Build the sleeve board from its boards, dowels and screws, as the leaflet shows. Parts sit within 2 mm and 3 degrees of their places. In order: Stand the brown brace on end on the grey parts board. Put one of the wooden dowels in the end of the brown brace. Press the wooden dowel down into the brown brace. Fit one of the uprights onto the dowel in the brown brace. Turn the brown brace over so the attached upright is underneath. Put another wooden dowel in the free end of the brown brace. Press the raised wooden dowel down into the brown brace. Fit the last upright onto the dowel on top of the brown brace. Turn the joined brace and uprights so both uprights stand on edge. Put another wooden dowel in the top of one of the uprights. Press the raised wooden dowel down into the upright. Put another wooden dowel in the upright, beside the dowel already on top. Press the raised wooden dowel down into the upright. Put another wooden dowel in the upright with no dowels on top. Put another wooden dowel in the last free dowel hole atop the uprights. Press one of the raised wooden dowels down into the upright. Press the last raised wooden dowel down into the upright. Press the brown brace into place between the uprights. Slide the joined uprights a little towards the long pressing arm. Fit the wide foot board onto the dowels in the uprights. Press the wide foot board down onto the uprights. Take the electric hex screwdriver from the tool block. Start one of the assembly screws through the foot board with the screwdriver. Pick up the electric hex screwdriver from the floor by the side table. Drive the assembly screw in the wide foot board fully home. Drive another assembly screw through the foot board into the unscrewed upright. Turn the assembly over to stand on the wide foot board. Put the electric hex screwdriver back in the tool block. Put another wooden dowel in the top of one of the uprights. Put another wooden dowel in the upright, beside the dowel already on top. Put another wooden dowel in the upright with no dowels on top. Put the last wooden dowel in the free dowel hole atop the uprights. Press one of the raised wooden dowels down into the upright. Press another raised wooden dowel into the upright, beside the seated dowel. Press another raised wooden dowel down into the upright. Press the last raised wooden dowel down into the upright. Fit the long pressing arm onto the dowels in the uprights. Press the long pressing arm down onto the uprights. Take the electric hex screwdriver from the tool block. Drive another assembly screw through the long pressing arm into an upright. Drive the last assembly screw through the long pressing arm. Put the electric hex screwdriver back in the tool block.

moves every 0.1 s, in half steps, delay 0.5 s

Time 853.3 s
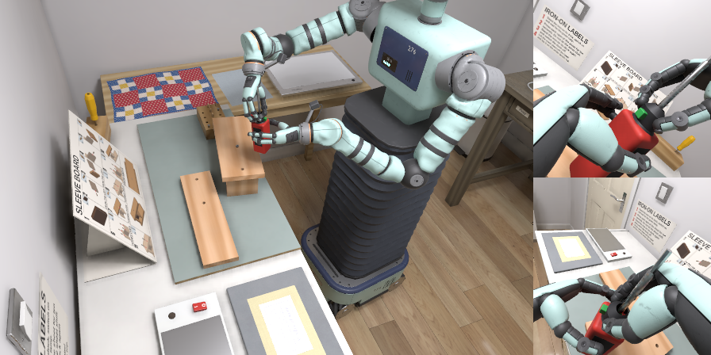C545 R500683492540589476440505420022t512521604i519553605m505558605e517676583 L502690489420510559559494581059t512493604i517413605m504430605e617715472

Lm500505500
R504496502 Lt501488499i500508502m500503499
Lt503466491i500522503m500509497
Lt505451479i499535501m501514494
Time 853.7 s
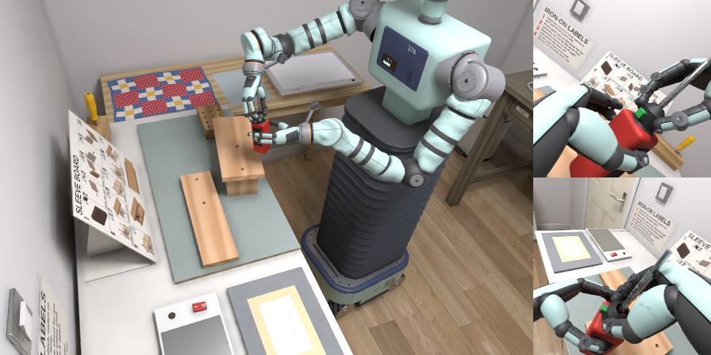C545 R500683492540589476440505420022t512522604i519553605m505558605e517676583 L502690489420510559559494581053t512490604i517413605m503436605e617715472

Lt506452477i499532498m501518493
Lt506454477i500523495m501525491
hold
Lt507455477
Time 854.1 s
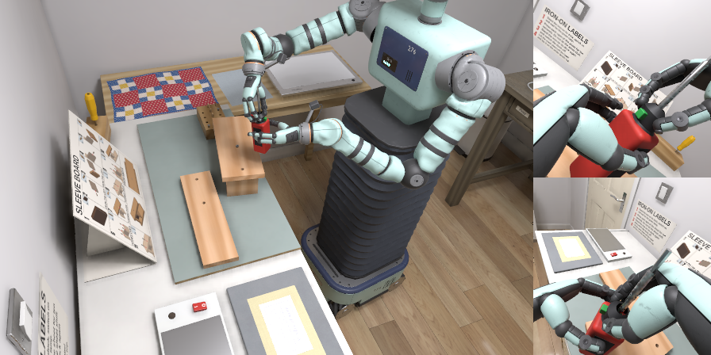C545 R500683492540589476440505420021t512522604i519554605m505558605e517676583 L502690489420510559559494581050t512489604i517417606m503438605e617715472

Lt507454476
Li499520496
Rt503518494m499486495 L501496497501500502500
hold
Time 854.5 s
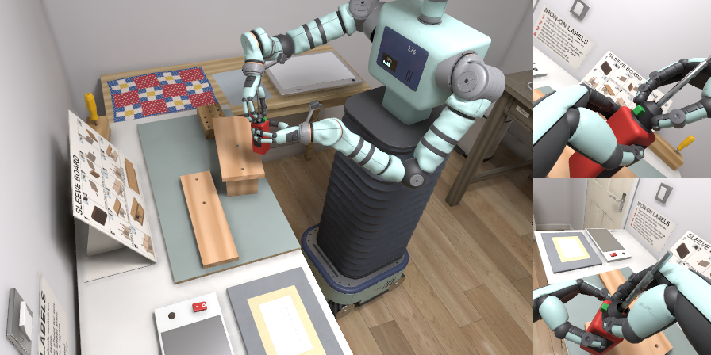C545 R499683492539589476440505420022t512523604i519555605m505559605e517676583 L502690489420510559559494581036t512484604i517435608m504435605e618715472

hold
hold
R505498501t502516496i499490497m500490497
Rt502511498i500498500m500492497
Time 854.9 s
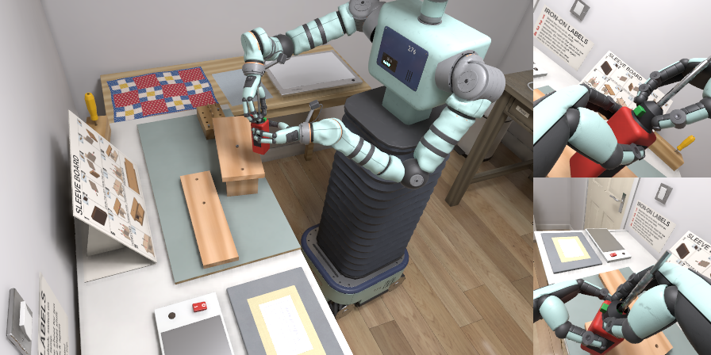C545 R499683492539589476440505420022t512523604i519555605m505559605e517676583 L502690489420509559559494581036t512484604i518435608m504435605e618715472

Rt501496502i500511503m500502501
Rt500481502i500523502m499518502
R504496502t499468499i499530499m499524501
Rt500471498i498524497m499519501 L503494501
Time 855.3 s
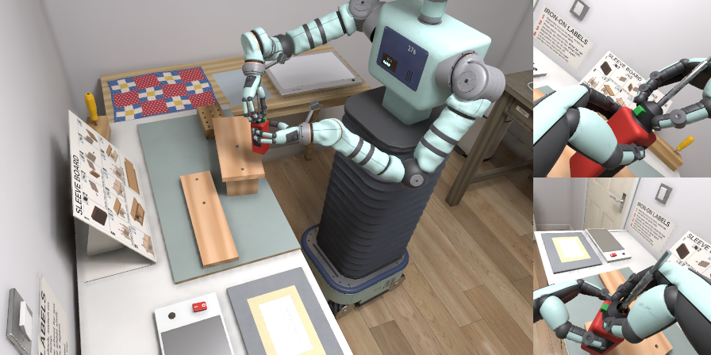C545 R500683492539589476440504420022t512523604i519555605m505559605e518676583 L502690489420509559559494581036t512484604i517435608m504435605e618715472

Ri498514497m499515499 Lt507456477m500527490
Rm499509498
Rt500497499
Rm500503499
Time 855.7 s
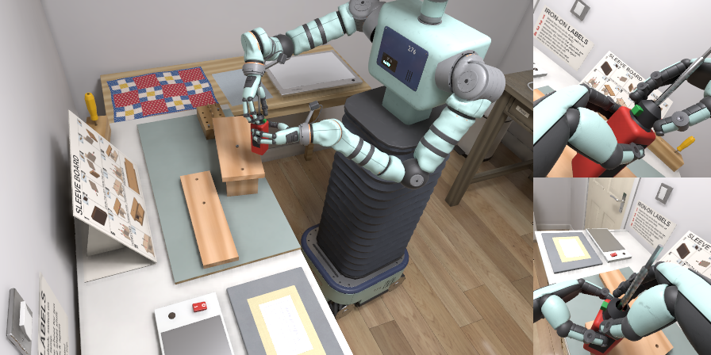C545 R500683492540589476440505420054t513508606i519575608m504573607e517676583 L502690488420509559559494581036t513483604i517434608m504434606e618715472

R499496503
R494494506
R488492512 Lt502456477i500523495
R482490517
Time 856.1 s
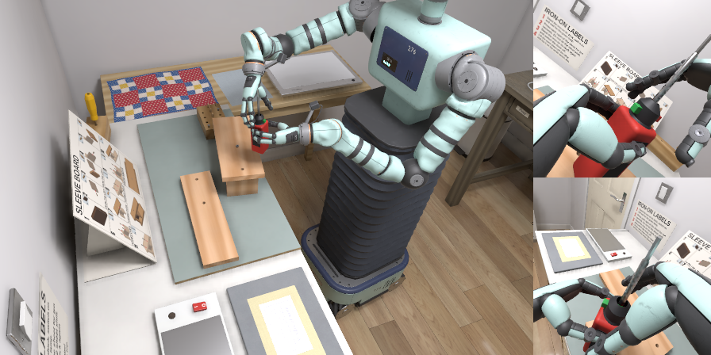C545 R500683492540589476440505420081t513490604i518588605m503589605e517676583 L502690489420509559559494581036t516482604i517434608m504435606e618715472

R474484522501500502500
R470480524
R469476523503500505500 L503494501497500502500e497496488
R471472522506500510500 L503494501493500504500
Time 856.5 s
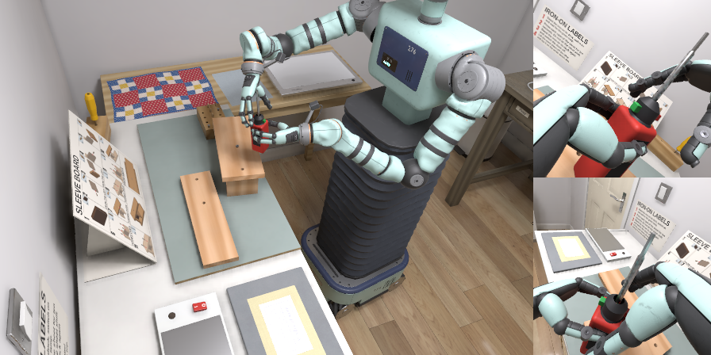C545 R498683494540589476440505420081t513489603i517588605m503590605e517675584 L502690488420509559559494581036t516482604i517434608m504435606e618715472

R476468519508502514500 L504492500487500510500e500494479
R480464517510502517500 L503492501482502513500t502457478m501527489
R481460516511500519500 L502490499477502516500
R483458515511500519500 L504488500473502521500
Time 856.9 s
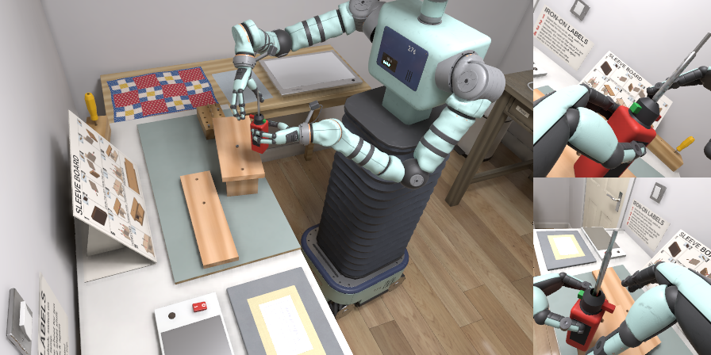C545 R490678499537590478440505420081t513489603i517588605m503590605e515672586 L502690489420509559559496581036t515482604i517434608m504435606e617715471

R483458515512502521500e492468491 L505488501471502522500
R483458515512502521500 L503488501469502523500
R483460515512502521500 L503488501469502523500
R483462515511502519500 L503488501471502522500
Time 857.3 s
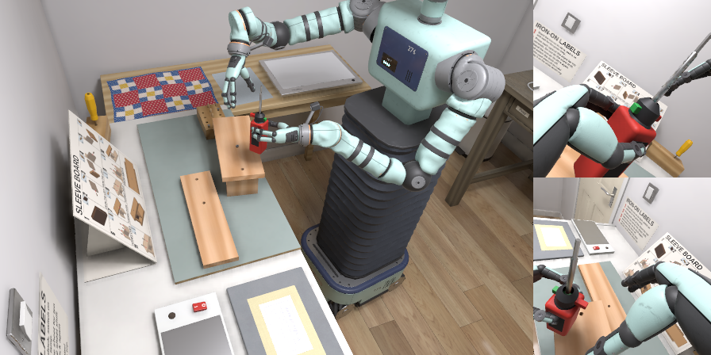C545 R484672503527595484439503421081t513489603i517588605m503590605e513664586 L502689489419510558559512580036t514482604i517434608m505434606e618714468

R488468512509500516500 L503488501471502522500i499521496m498527488
R492474510507500512500 L503490501470502520500
R496482505505500509500 L503490501470502520500
R499490503 L504490500469502523500
